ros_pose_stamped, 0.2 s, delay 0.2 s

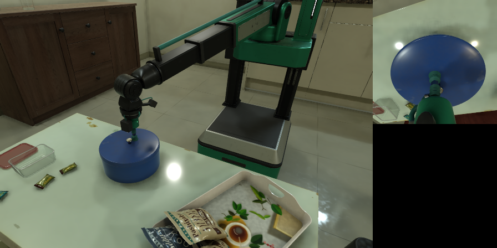R 791 -250 91, 0 0 -100, 0 100 0, 0. Camera 1283 194 548, -76 -38 -52, -46 89 2
pose: {position: {x: 0.7914, y: -0.2501, z: 0.0906}, orientation: {x: 0.000, y: -1.000, z: 0.000, w: 0.000}}
gripper: {position: 0.0000}

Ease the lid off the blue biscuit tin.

pose: {position: {x: 0.7912, y: -0.2501, z: 0.0823}, orientation: {x: 0.000, y: -1.000, z: 0.000, w: 0.000}}
